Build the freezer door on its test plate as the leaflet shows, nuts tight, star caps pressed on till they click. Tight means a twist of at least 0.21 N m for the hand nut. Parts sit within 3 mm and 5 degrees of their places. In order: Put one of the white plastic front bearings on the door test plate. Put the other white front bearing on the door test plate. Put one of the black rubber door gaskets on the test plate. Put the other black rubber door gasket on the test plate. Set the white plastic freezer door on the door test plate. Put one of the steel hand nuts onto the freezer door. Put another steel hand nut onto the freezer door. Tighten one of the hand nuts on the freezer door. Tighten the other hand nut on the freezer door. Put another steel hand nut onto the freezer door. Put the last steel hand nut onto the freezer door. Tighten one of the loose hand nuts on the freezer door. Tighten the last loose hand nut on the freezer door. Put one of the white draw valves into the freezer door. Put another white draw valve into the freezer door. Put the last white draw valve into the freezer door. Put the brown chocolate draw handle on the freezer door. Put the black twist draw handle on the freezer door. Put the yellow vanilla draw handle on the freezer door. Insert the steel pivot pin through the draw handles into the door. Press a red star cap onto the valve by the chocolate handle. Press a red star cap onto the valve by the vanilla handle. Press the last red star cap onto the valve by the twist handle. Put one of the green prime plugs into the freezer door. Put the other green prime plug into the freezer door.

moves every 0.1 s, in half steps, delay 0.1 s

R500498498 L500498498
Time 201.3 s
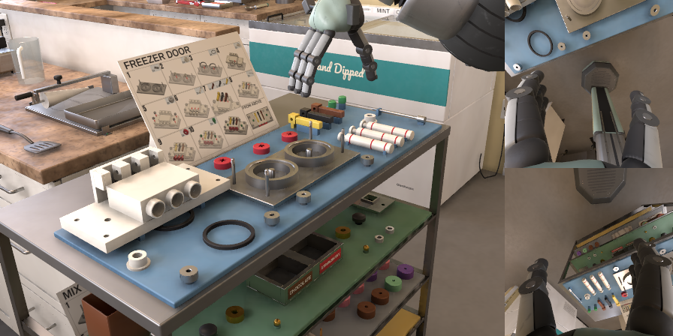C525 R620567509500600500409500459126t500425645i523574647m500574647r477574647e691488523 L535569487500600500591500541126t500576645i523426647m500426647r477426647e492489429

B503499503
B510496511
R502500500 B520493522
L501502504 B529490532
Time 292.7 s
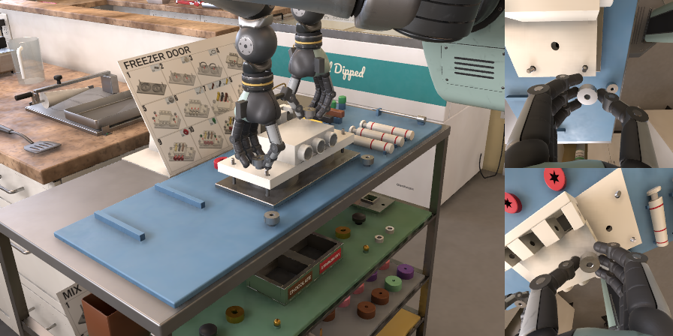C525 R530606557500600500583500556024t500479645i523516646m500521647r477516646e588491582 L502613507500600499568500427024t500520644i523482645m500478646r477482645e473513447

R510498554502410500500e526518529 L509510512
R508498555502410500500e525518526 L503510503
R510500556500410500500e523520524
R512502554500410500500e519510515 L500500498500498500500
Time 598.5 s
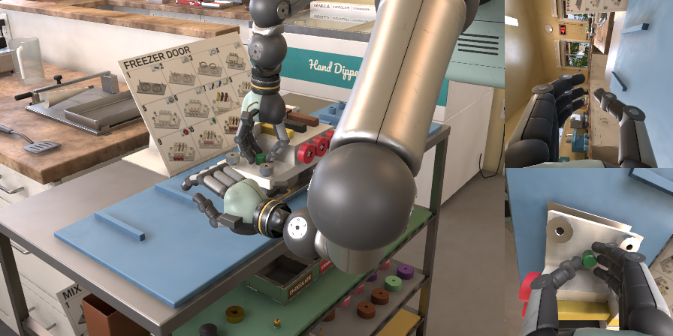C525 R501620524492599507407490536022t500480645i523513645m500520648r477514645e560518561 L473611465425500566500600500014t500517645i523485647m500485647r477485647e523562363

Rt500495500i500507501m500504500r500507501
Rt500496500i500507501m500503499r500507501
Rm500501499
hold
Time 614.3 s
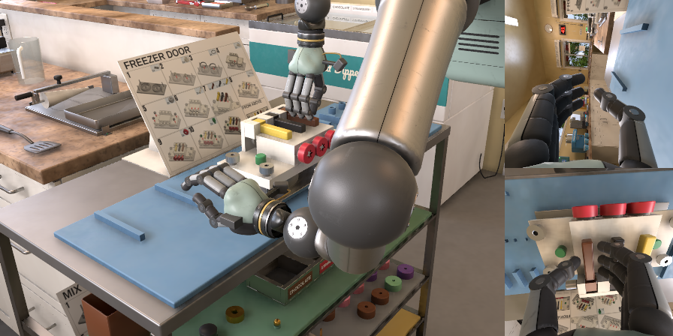C525 R529606553495600494435493424026t500478645i523521646m500521646r477521647e589498589 L473611465425500566500600500014t500517645i523485647m500485647r477485647e523562363

R500510500
hold
R504500501
Rt500502500i500499500m500499500r500498500
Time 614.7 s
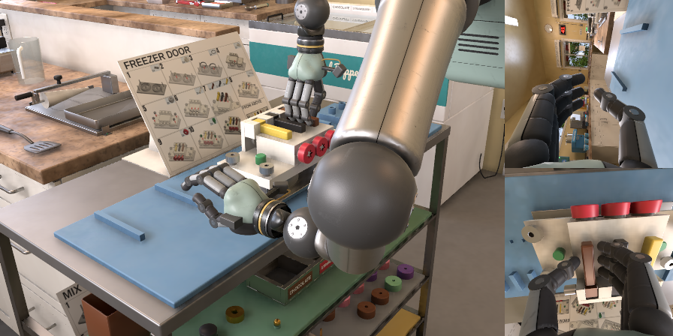C525 R529608553495600495435493424026t500477645i523521646m500521646r477521647e588498588 L473611465425500566500600500014t500517645i523485647m500485647r477485647e523562363

Rt500505500i500496500m500495500r500495500
Rt500505500i500496500
Rt500505500i500496500m500495500r500496500
Rt500502500i500499500m500499500r500499500
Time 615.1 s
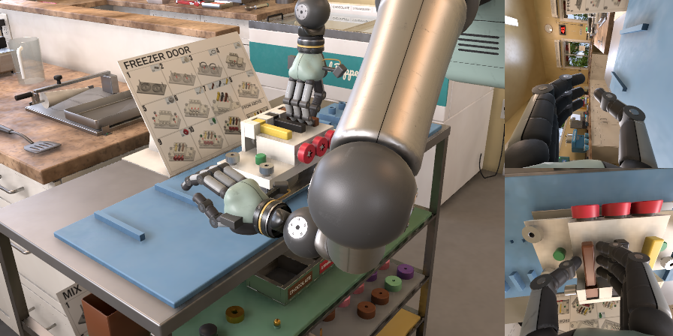C525 R529608553495600495435493424018t500481645i523518646m500517646r477517647e588498588 L473611465425500566500600500014t500517645i523485647m500485647r477485647e523562363

Rt500505498i500498499m500498499r500497499
Rt500505498m500498499
R500498498500502500500t500505498i500498499m500497499r500497499
R498496498500504500500i500498500
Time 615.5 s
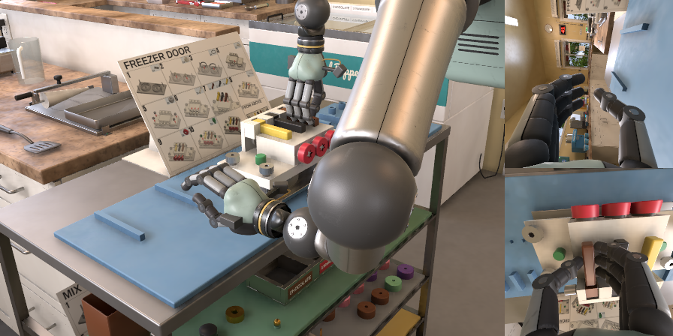C525 R529608553495600495435493424015t500483644i523516646m500516646r477516646e588498588 L473611465425500566500600500014t500517645i523485647m500485647r477485647e523562363

R500496498500504500500
Rt500503499m500498500
R502498498t500501500i500499500m500499500r500499500
Rt500499500i500501500m500501500r500501500
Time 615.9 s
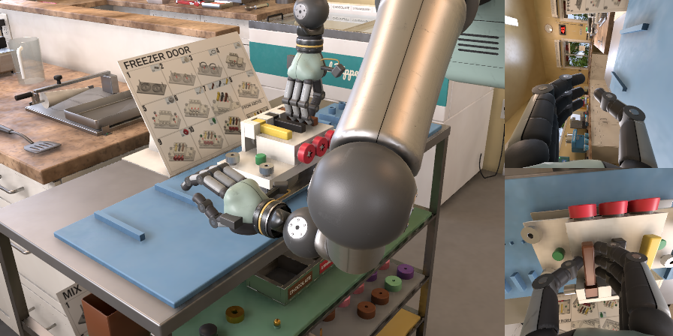C525 R528608552495600495433493426015t500483644i523516646m500516646r477516646e588498588 L473611465425500566500600500014t500517645i523485647m500485647r477485647e523562363

hold
Rt500499500i500502500m500501500r500501500
Rt500498500i500502500m500502500r500502500
Rr500502500
